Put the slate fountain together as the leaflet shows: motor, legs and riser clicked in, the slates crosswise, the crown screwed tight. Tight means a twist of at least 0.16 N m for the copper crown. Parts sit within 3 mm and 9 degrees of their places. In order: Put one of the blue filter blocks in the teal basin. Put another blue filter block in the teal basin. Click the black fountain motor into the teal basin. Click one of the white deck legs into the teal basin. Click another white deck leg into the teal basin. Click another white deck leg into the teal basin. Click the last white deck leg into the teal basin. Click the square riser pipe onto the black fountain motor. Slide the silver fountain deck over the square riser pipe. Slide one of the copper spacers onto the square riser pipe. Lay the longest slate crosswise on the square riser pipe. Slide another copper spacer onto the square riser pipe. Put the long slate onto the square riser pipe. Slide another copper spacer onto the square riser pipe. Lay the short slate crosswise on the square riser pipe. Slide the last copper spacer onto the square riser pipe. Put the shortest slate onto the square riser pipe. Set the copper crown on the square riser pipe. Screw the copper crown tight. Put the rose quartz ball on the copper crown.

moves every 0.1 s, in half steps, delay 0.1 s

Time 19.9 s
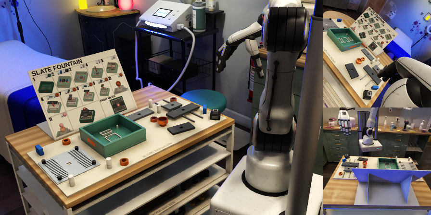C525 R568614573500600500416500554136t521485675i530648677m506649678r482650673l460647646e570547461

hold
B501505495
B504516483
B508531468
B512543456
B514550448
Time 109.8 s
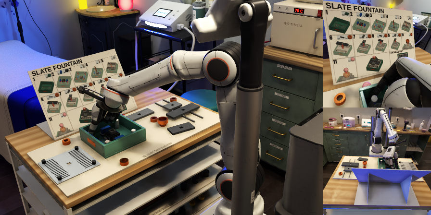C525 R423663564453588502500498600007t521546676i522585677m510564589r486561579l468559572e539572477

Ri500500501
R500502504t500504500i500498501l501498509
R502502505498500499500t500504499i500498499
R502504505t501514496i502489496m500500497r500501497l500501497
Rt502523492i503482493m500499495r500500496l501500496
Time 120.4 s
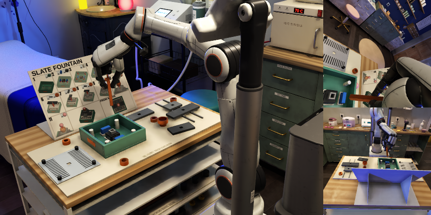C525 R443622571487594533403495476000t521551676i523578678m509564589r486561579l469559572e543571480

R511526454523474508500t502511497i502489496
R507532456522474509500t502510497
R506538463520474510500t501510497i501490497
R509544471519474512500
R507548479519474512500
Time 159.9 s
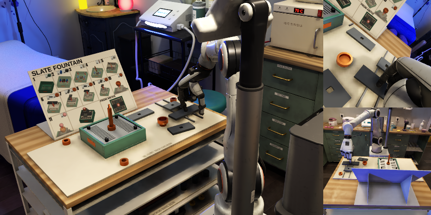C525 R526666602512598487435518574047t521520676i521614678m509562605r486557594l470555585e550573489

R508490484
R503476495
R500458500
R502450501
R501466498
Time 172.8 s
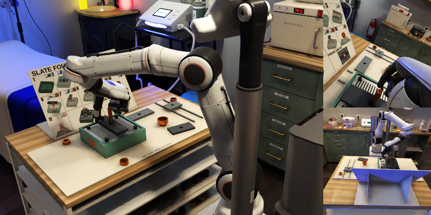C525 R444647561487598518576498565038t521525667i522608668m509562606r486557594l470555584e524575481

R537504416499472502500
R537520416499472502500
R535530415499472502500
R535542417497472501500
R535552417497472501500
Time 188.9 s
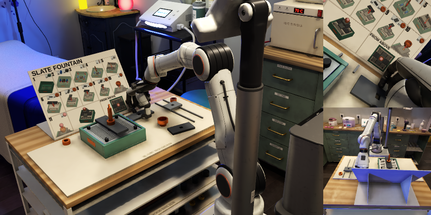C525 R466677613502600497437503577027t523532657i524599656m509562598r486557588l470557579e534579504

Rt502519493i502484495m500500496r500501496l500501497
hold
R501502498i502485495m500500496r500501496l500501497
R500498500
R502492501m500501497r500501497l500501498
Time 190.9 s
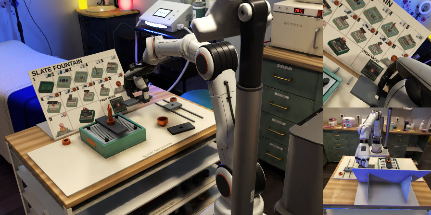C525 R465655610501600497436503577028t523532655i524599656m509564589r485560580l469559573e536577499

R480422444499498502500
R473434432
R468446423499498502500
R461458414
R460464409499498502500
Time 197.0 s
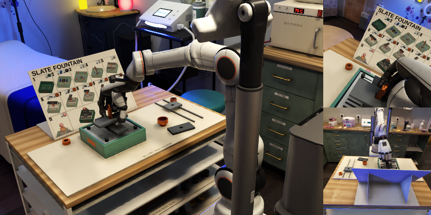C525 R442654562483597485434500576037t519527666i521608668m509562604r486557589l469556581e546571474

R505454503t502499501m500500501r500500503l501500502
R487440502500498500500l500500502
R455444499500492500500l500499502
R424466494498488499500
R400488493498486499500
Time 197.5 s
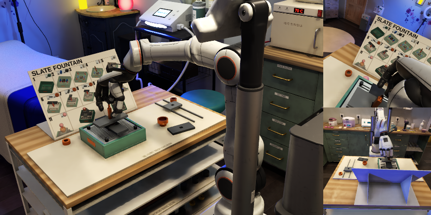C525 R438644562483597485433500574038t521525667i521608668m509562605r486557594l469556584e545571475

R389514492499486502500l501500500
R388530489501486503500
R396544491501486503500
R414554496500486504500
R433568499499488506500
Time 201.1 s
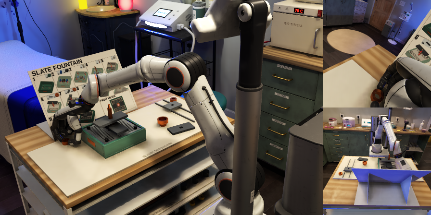C525 R396677560487597480416500554016t524540655i524593657m509562606r486557594l470555585e513584499

R505500498t500503500i500499500
R505496498t500501499i501497499m500500499r500500499l500500499
R503490499t500505498i501493497m500500496r500500496l501500496
R503480499t501508497i502490496m500499495l501501496
R503470499t501505498i501494497m500500495r500500496l501501496
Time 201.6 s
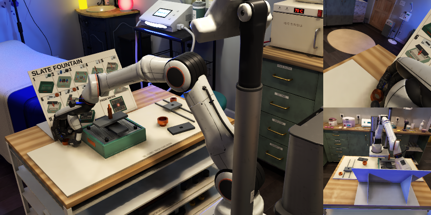C525 R397677559487597479416500554013t524542654i525590656m509562604r486557592l470555583e514584498

R502462501t500502499i500498499m500500495r500500496l501501496
R502460501m500500496r500501496
R503474499m500500496r500501496l500501497
Rt501505499i501496499m500500496r500501496l500501497
Rm500500496r500501496l500501497
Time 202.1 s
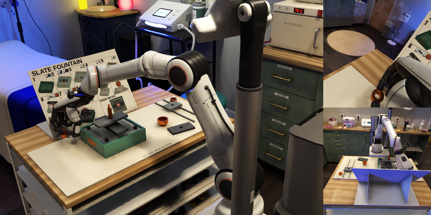C525 R397668559487597480416500554013t524541654i525590656m509562596r486557586l470557577e515583497

Rm500501496r500501497l500501497
R504494500t501504499r499501497
R506472501m500502498r499502498
R513446500500502500500
R530422500i500495498m500501499r500502499l500501499
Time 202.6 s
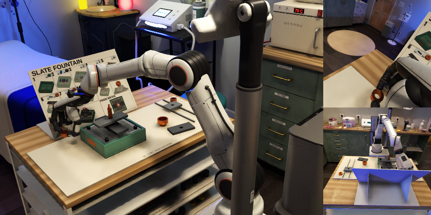C525 R397667559487597479416500554013t524542654i525590656m509563590r486559580l469559573e516582497

R547412500500502500500
R561414500t501505499i501494498
R572424501t501506498i501493497
R580438506500502500500t501508497i501492497
R587446507t501509497
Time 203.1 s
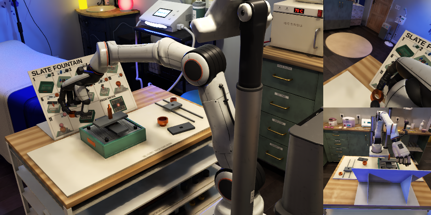C525 R412643560485597480417499556013t525542654i525589656m509564589r486561580l469560572e531575488

R594452506t501510497i502491496
R600462507499500497500
R601484505t501509497
R593508503497502496500
R556526500
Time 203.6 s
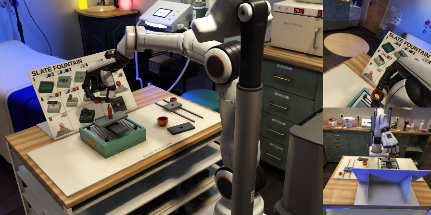C525 R435634562484597481418498558012t525543654i525589656m509564589r486561580l469560572e542571480

R520536501
R502526501499498497500
Rt501506498i501494498m500500499
Rt501505498
Rt501503499i500496499
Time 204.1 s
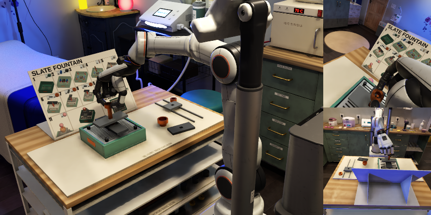C525 R442640562485597480418500558013t525542654i525589656m509564589r486561580l469560572e544571478

hold
R503502499503500499500
R503508499t500504499
R503520499
R504532502
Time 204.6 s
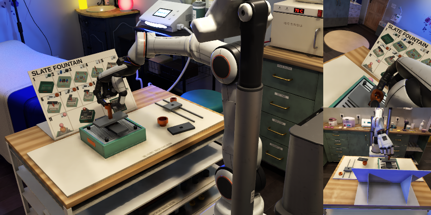C525 R443641562486597481418499558013t525542654i525589657m509564589r486561580l469560572e544571477

R504540502
R504542502
R504536502m500500501
R502524501t500506498i501495498
R500512500i501494497
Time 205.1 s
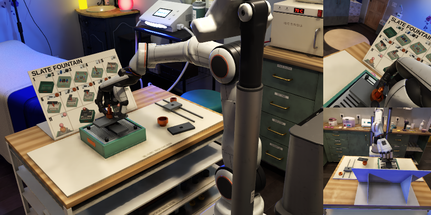C525 R443651563486597481418500558014t525541655i525589657m509564589r486561580l469560572e544571479

Rt500504499i501496498
Rt500505499i501495498
Rt500506498
Rt500505499
Rt500502500i500498500
Rt500499500i500501500
Rt500498500i500502500
Rt500498500i500502500
R503502499t499497500i499503500
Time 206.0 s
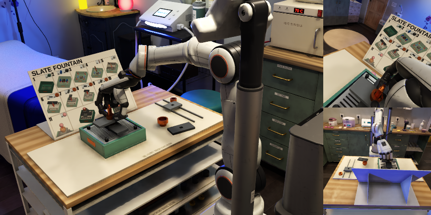C525 R443653563486597481418499558015t525540653i525590656m509564589r486561580l469560572e543571479

Rt499494501i499508501m500499502r500499502l500499502
Rt497487506i497515504m500499508r500496505
Rt497482515i497517510m500498510r500497509l501498505
Rt499482515i497515510m500499510r500500506l502497508
Rt496484511i499504506m500500507r500500504l501499505
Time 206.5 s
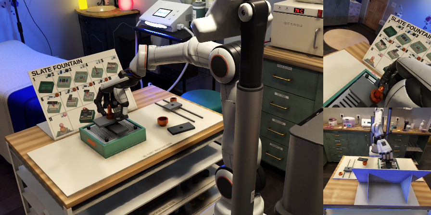C525 R443652563486597481419499558029t524533658i522605661m509562597r486557585l468558575e543571479

Rt495486506i500498502m500500505r500500503l500501504
R503520495t496488503i500496500r500500503l500500502
R507500495502502501500t493490501r500500503l500500502
R514466498504504502500t498501498r500500503l500499502
R549454505504508500500t501506498
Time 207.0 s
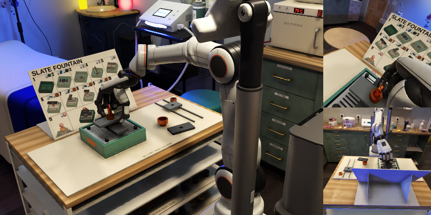C525 R443652563487597481419500558043t520520667i521607666m509562605r486558591l469557582e544571479

R580470515505514496500t503506498l501499501
R594480520505518494500t502503499l501499501
R594488520505516491500
R595496520505516491500
R600504521505518491500
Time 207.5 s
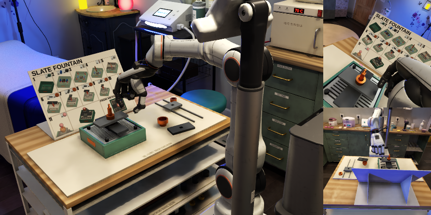C525 R463644567488598487427500568036t521526665i521607666m509562605r486557594l470555584e551570468

R597510521503516490500
R596516523504516488500
R594520522504516488500
R594526520503516490500
R587538519503518490500
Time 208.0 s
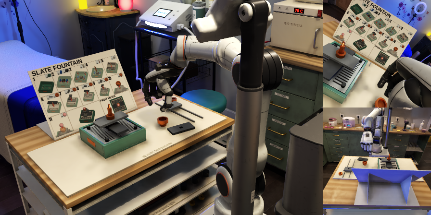C525 R492648574493600493440501580036t521526665i521607666m509562605r486557594l470555585e554571457

R583552518504518488500
R567566515504516488500
R549572510504516488500
R529566504503512490500
R512550502503506495500
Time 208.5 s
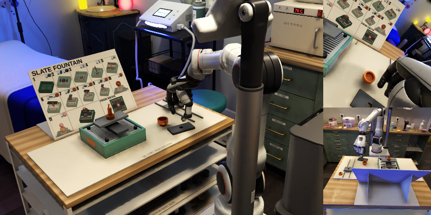C525 R511664578500600496454503589036t521526665i521607666m509562605r486557594l470555585e553571456

R504528502
hold
R501500498
hold
R500502500
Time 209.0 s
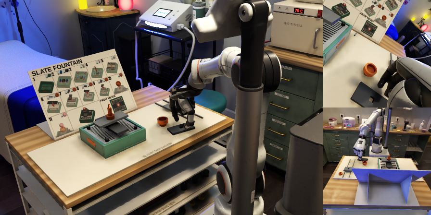C525 R512669578501600497455503589036t521526665i521607666m509562605r486557594l470555585e553571457

R500510500498502499500
R500520500
R498524499
R498520499
R500510500
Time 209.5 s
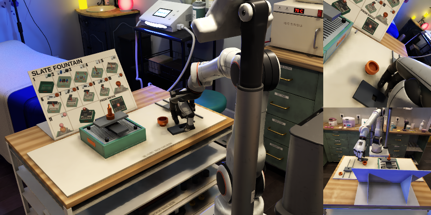C525 R511674578502600496456504590036t521526665i521607666m509562605r486557594l470555585e553571459

R501506498
hold
hold
R501510498t502505491i502496491
R501514498
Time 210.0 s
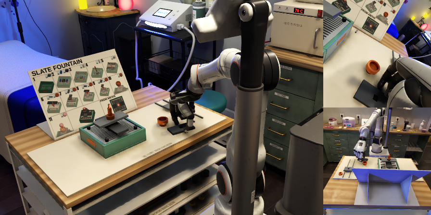C525 R511674578501600497456503590036t521526665i521606666m509562605r486557594l470555585e553571459

R503514499t502504492i502496493
R504510502t501503497i501495498
R501508503t499501503i500497500
R502508501t499508502i501492498m500500497r500500497l500501497
R503510499t500517499i502487496m500500495r500500496l501501496
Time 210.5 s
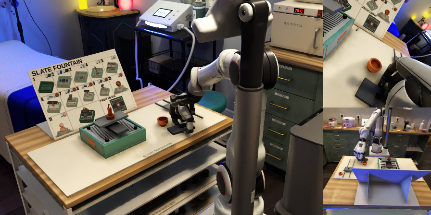C525 R512677579501600497456503590029t523530656i524600656m509562605r486557594l470555585e553571461

R503512499t500519497i502485495r500500496
Rt501519494i503484494m500500495r500500496l501501496
Rt501518493m500500496r500500496
Rm500500496r500501496l500501497
R500510500i502484495m500500496r500501496l500501497
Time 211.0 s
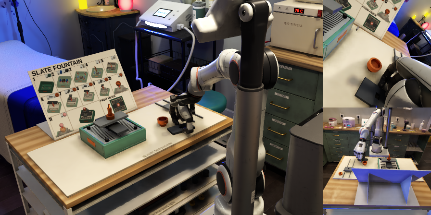C525 R512677578502600497456504590027t524532656i524599655m509562597r486557587l470557578e553571461

Rm500500496r499501496l500501497
Rm500500496r499501496l500501497
R501506498m500501496l500501497
R503500499r500502498
R502496501m500502498r500502498
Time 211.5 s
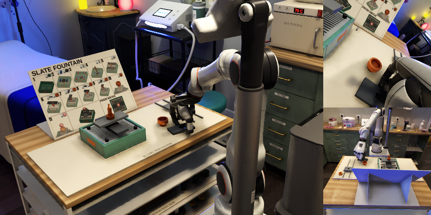C525 R512677578501600497456503590027t523532655i524599655m509562591r486559581l469559574e553571461

R502492501
R500486500
R500478500
R500464500
R499452502
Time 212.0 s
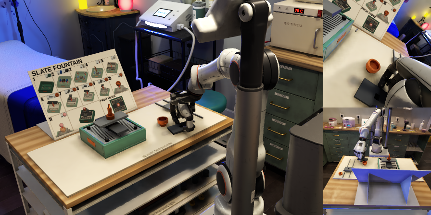C525 R512674579502600497456504590027t523533656i524598656m509564589r486560580l469559572e553571460

R499464502
R500486500
hold
hold
hold
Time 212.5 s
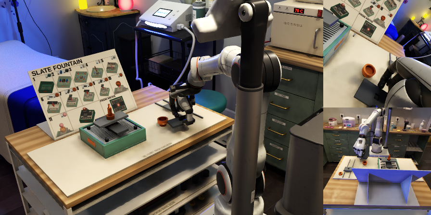C525 R512668579502600497456504590027t523532656i524598656m509564589r486560580l469559572e553571458

hold
R500500500
hold
hold
Rt502518493r499501499
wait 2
R498476499500490500500
R495454497500482500500
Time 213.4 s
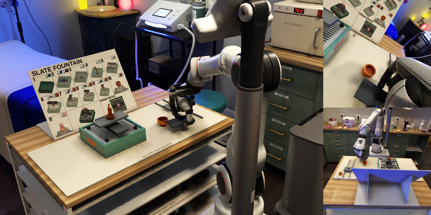C525 R512668579502600496455504589027t523533656i524598656m509564589r485561579l469559572e553571458

R488446496500474500500
R480448494498466499500
R471448494497464501500
R463450492497464501500
R459456488496464500500
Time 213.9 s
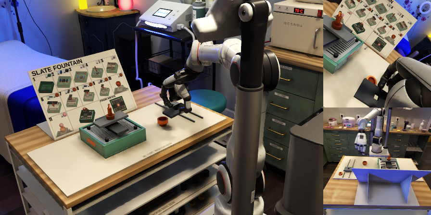C525 R506653577503600497432504573027t523533656i524598656m509564589r485561579l469559572e553571458

R456460486496464500500
R454464489497464501500
R452466493497464501500
R449468489497464501500
R447474486497464501500
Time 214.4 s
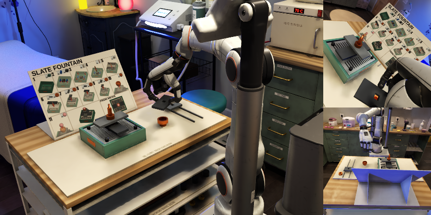C525 R494643574506600497411506545027t523533656i524598656m509564589r485561579l469559572e551571466

R445476485497464501500
R448478487496466500500
R447480488496466500500
R444482491497464501500
R443480488497464501500
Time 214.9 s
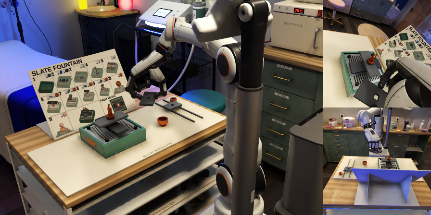C525 R479637571508600498401508513027t523533656i524598656m509564589r485561579l469559572e548571477

R445480485497464501500
R448482484498466499500
R447486486498466499500
R444488486498464499500
R442490486497464501500
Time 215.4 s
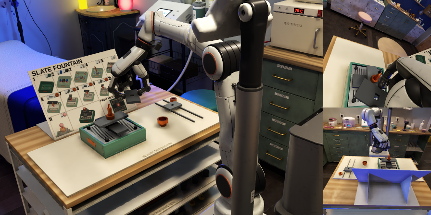C525 R462633567510599500404510475027t523533656i524598656m509564589r485561579l469559572e538574492

R439492482497466501500
R442494481498466499500
R444496482500464500500
R448502484500466500500
R463514490498474499500
